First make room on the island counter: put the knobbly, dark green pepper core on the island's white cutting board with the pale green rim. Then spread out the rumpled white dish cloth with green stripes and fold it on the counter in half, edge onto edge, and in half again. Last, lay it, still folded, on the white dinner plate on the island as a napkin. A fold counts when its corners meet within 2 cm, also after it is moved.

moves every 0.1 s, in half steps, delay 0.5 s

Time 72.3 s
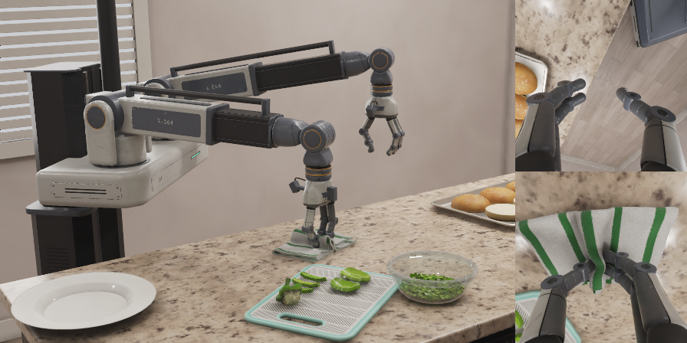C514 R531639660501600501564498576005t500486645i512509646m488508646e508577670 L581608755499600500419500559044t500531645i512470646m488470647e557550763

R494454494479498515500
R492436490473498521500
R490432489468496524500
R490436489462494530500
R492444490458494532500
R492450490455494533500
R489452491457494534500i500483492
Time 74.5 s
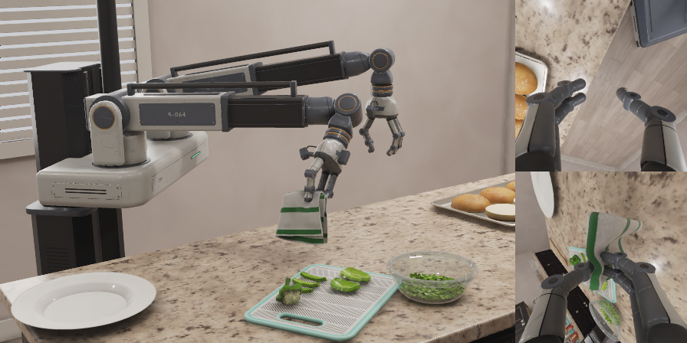C514 R526612653460572443541570559003t500486645i512507645m488507645e526569693 L581608755499600500419500559044t500531645i512470646m488470647e557550763

R511528524472500518500
R523534538475500517500
R529530544484500511500
R533526549487500509500
R532524551490500508500
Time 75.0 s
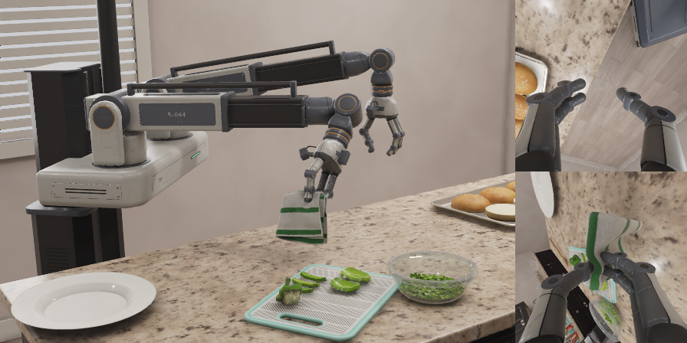C514 R526612653459571442541571558003t500486645i512507645m488507645e526569693 L581608755499600500419500559044t500531645i512470646m488470647e557550763

R531528548492500505500
R530534545
R529538544
R527536543
R523532538
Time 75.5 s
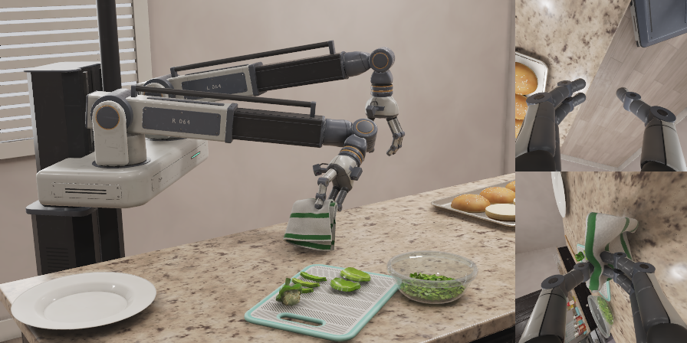C514 R534621663451553431531585543003t500486645i512506645m488506645e537584707 L581608755499600500419500559044t500531645i512470646m488470647e557550763

R520524532
R510512518
R503502507
hold
R498498499
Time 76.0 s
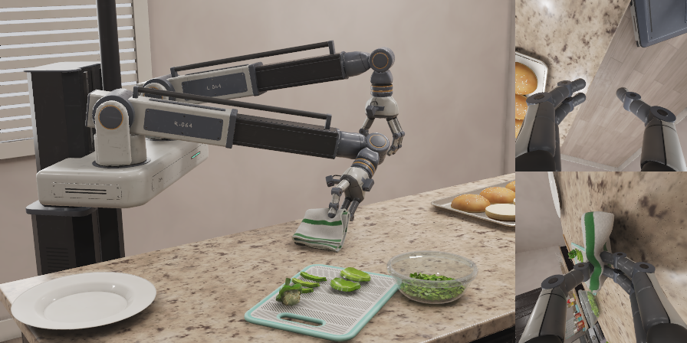C514 R542630675451551429530586541003t500486645i512506645m488506645e546595718 L581608755499600500419500559044t500531645i512470646m488470647e557550763

hold
R497494498501500498500
R490474489509500494500
R482450479519500489500
R476436468528500482500
R471434460530500479500
R465440451534500477500
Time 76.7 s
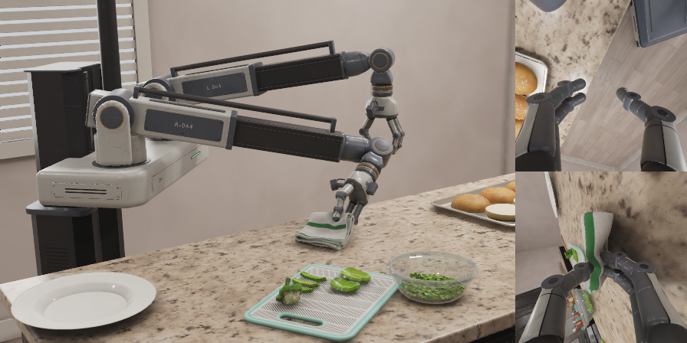C514 R544633678451551430530586542003t500486645i512506645m488506645e549598721 L581608755499600500419500559044t500531645i512470646m488470647e557550763

R460450444535500475500t500524487
R456460439535500475500
R454466438533500478500
R461474446526500481500
R469480459521500485500
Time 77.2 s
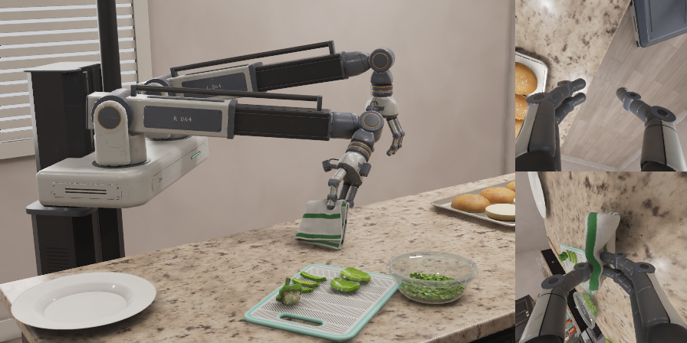C514 R540622672458569441539573556003t500487645i512507645m488507645e540579711 L581608755499600500419500559044t500531645i512470646m488470647e557550763

R482488477513500491500
hold
hold
R498496503
hold
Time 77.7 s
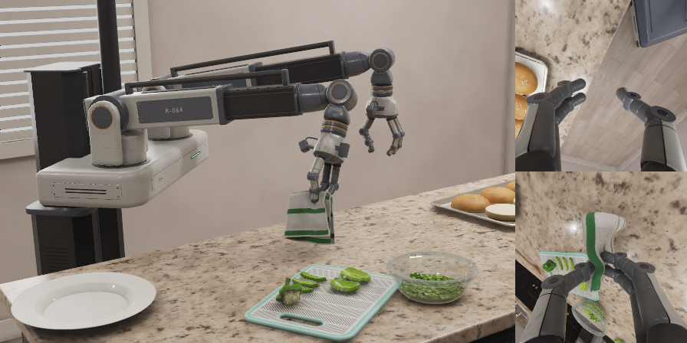C514 R530613657475590465552543574003t500487645i512507646m488507646e521560686 L581608755499600500419500559044t500531645i512470646m488470647e557550763

hold
hold
hold
hold
hold
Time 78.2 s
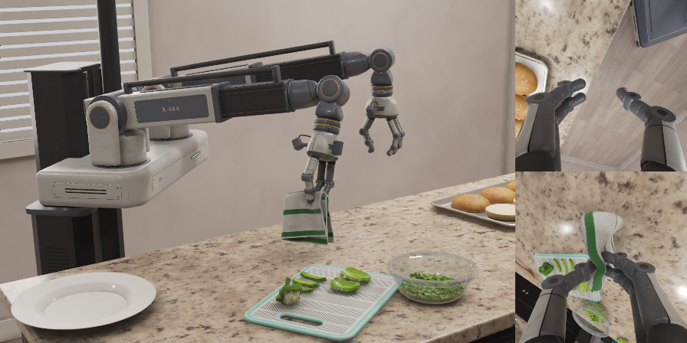C514 R528612654479593470553536576003t500487645i512507646m488507646e517558681 L581608755499600500419500559044t500531645i512470646m488470647e557550763

hold
hold
hold
R499496502501500498500
hold
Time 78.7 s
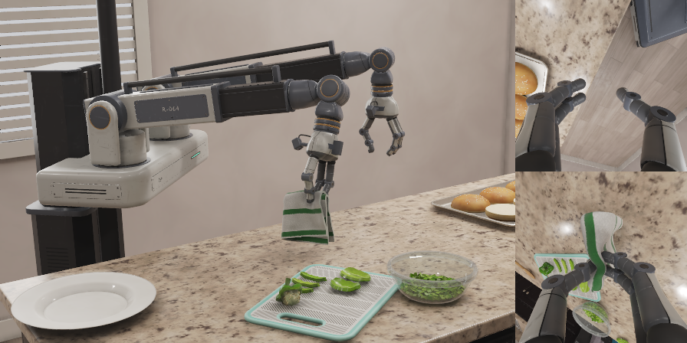C514 R528612654479593470553537576003t500487645i512507646m488507646e517558681 L581608755499600500419500559044t500531645i512470646m488470647e557550763

R497496501
hold
hold
hold
hold
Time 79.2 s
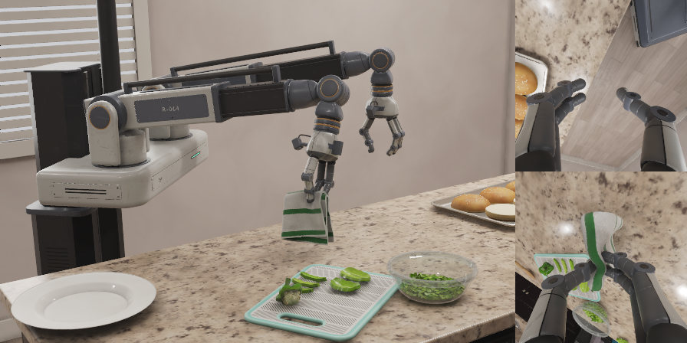C514 R528611655479593471553536576003t500487645i512507646m488507646e517558681 L581608755499600500419500559044t500531645i512470646m488470647e557550763

R506508513484500511500
R514520523470500521500
R522528536466500523500
R527530543471500519500
R532528551484500511500
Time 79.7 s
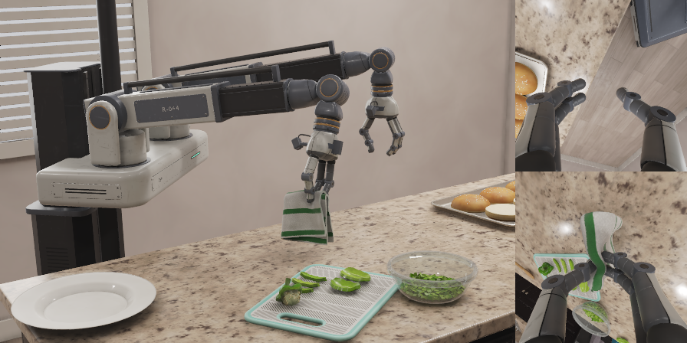C514 R528611655479593471553536577003t500487644i512507646m488507646e517557681 L581608755499600500419500559044t500531645i512470646m488470647e557550763

R535526553496500502500
R535530553505500496500
R533534552506500494500
R531538548508500495500
R529540547508500495500
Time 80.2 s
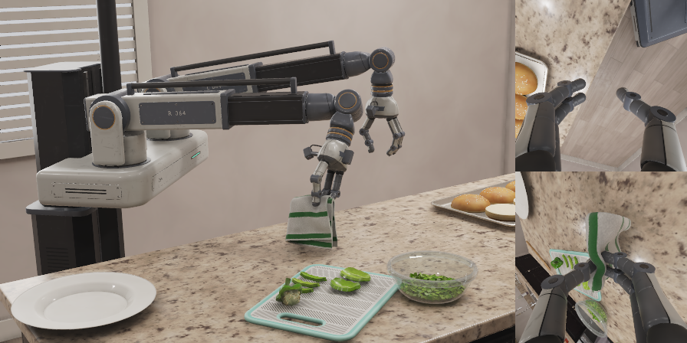C514 R532617661466581452546559566003t500487645i512507645m488507646e528568696 L581608755499600500419500559044t500531645i512470646m488470647e557550763

R528538542506500494500
R522530536
R510516521
R503504507
R498498499503500499500
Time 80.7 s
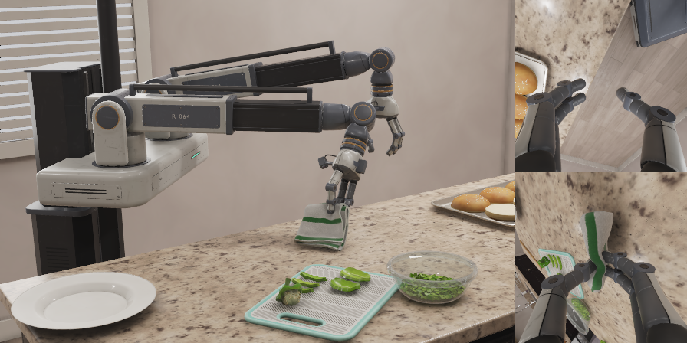C514 R542626675467582453547558567003t500487645i512507645m488507646e537576706 L581608755499600500419500559044t500531645i512470646m488470647e557550763

hold
R497496501
Rt500523488
Rt500515492i500492495m500491495
Rt500498499i500508500m500507500
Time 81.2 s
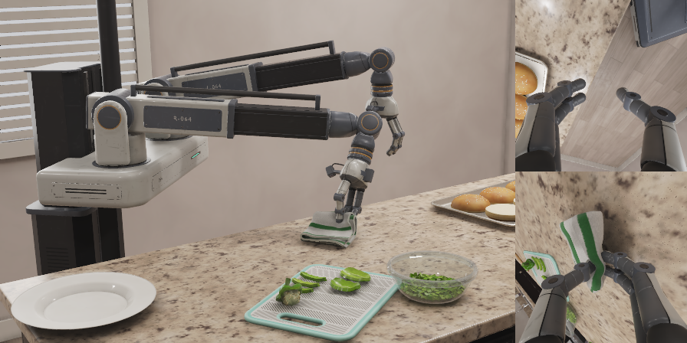C514 R547633682469584455548555568003t500487645i512507645m488507646e541581711 L581608755499600500419500559044t500531645i512470646m488470647e557550763

Rt500486501i500519501m500518501
Rt500484501i500520501m500520501
Rt500484501i500517501m500519501
Rt500493500i500507500m500508500
Rt500499500m500502500
R501494503t500501500m500499500
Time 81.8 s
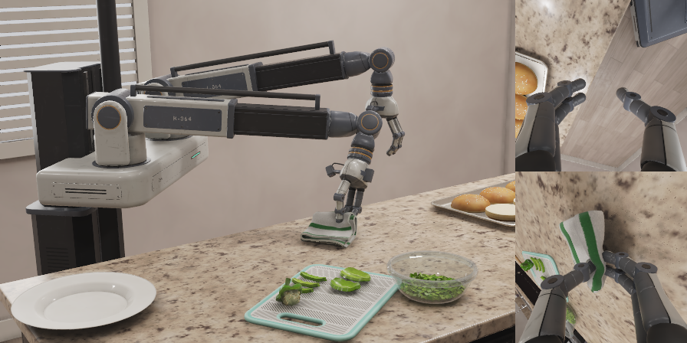C514 R547633682469584456548554569007t500486644i512511645m488510646e540580711 L581608755499600500419500559044t500531645i512470646m488470647e557550763

R509478513507500493500
R514460523519500486500
R506448513534500477500
R497448498544506469500
R489464488531532466500
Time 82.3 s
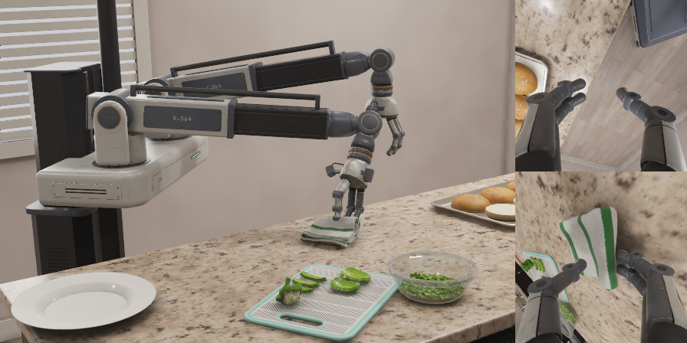C514 R547633682469584456548554569041t500471645i512528646m488529647e540580711 L581608755499600500419500559044t500531645i512470646m488470647e557550763

R489482488513560473500
R489494491501580479500
R491498492497588482500
R489500491495592485500
R490500489495592485500
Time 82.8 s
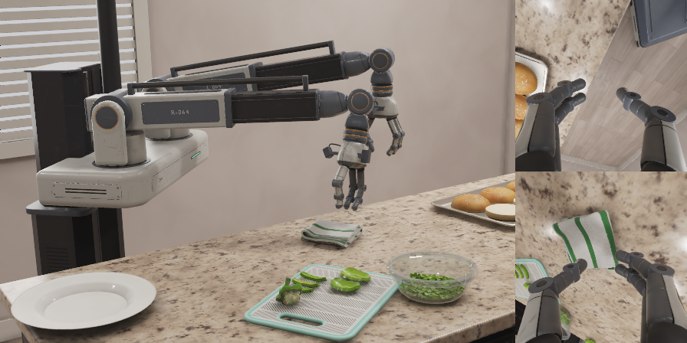C514 R549623685485597479559525576040t500471645i512528646m488528647e534567703 L581608755499600500419500559044t500531645i512470646m488470647e557550763

R490500489497592486500
R489500491499592487500
R488502490498592489500
R489502488498592489500
R490502489498592489500
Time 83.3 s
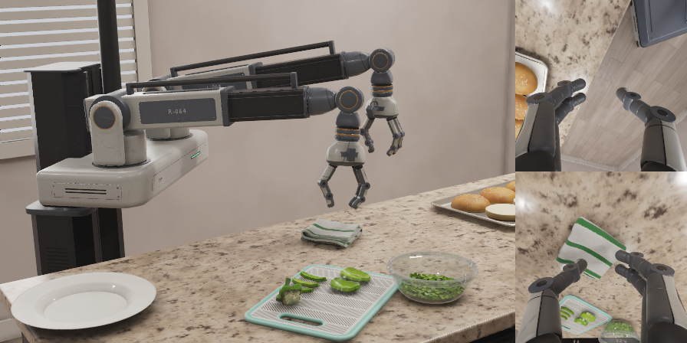C514 R547623682492599488599510512040t500471645i512528646m488528647e527564695 L581608755499600500419500559044t500531645i512470646m488470647e557550763

R489502491499592490500
R488502490499592490500
R489502488500592493500
R488502490500592493500
R489502491500592493500
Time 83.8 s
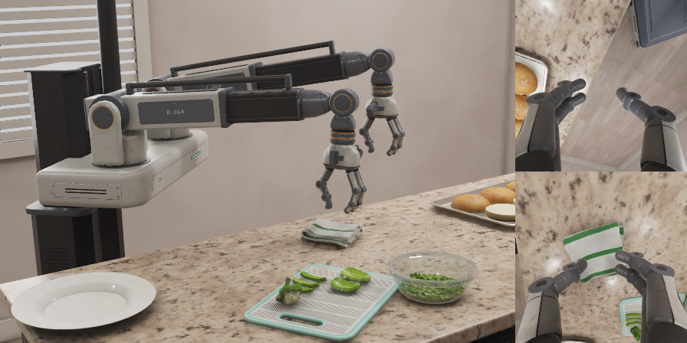C514 R545624679495600492575499433040t500471645i512528646m488528647e524564691 L581608755499600500419500559044t500531645i512470646m488470647e557550763

R490500489502590494500
R490500489502582494500
R491500492502562497500
R493500496502542497500
R496498500501522498500
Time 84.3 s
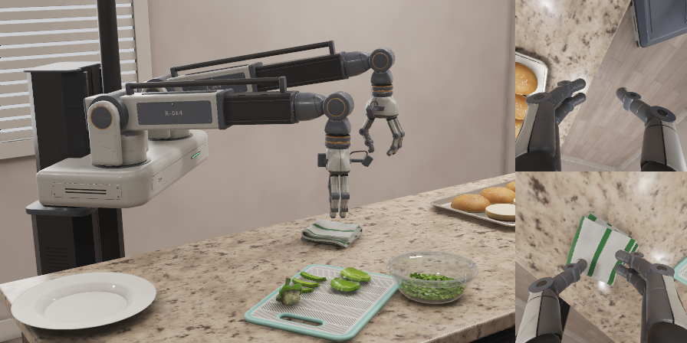C514 R542625676497600496499496400040t500471645i512528646m488528647e520565687 L581608755499600500419500559044t500531645i512470646m488470647e557550763

R497498501
hold
hold
R514508504513490491500
R531520508524482485500
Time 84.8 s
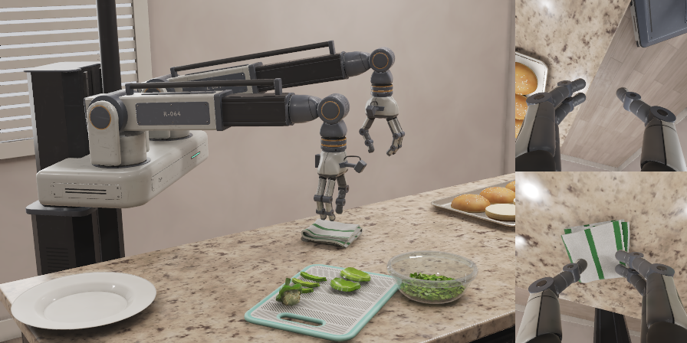C514 R541626674500600499444499417040t500471645i512528646m488528647e517566683 L581608755499600500419500559044t500531645i512470646m488470647e557550763

R533524507526480486500
R527522506522484488500
R514520504513490491500
R502518501
R496512500
R493508496
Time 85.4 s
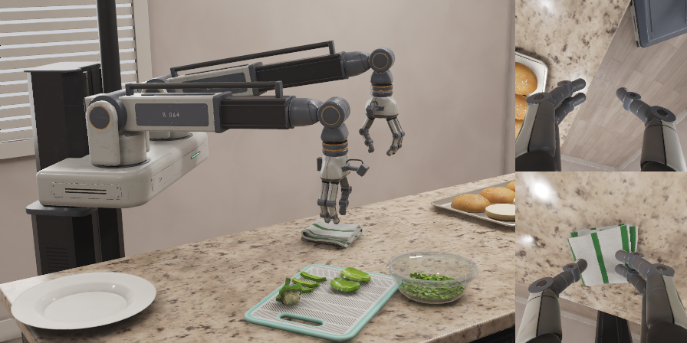C514 R544628675505600508449509415040t500471645i512528646m488528647e517568679 L581608755499600500419500559044t500531645i512470646m488470647e557550763

R491504492
R489498491
R489490491
R490482494
R487474501491500504500
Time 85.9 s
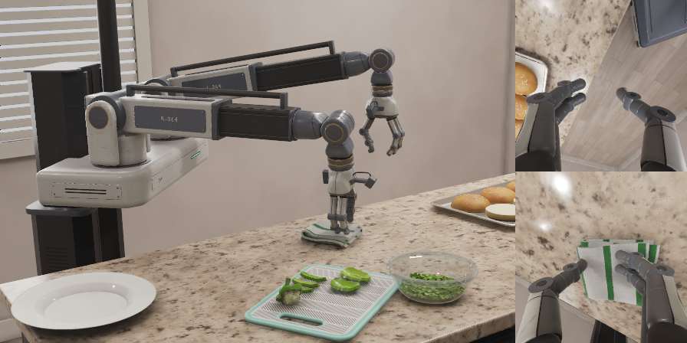C514 R548634676509598518456520412040t500471645i512528646m488528647e519574675 L581608755499600500419500559044t500531645i512470646m488470647e557550763

R482470510480500509500
R478474517474500514500
R478484517474500514500
R486492510483500508500
R492496505493500503500
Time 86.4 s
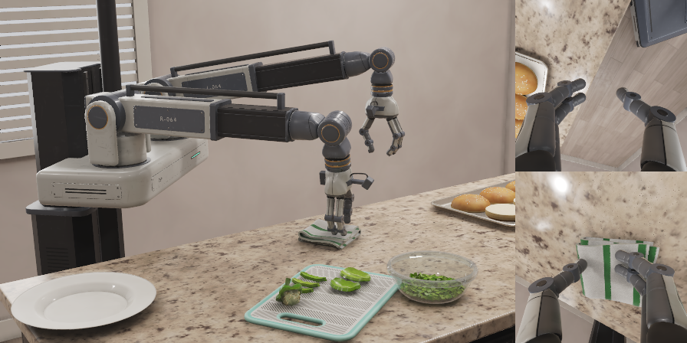C514 R546633674509598518456520412039t500471645i512528646m488528647e517573673 L581608755499600500419500559044t500531645i512470646m488470647e557550763

hold
hold
R493520493500508500500
R488542490500514500500
R489542491
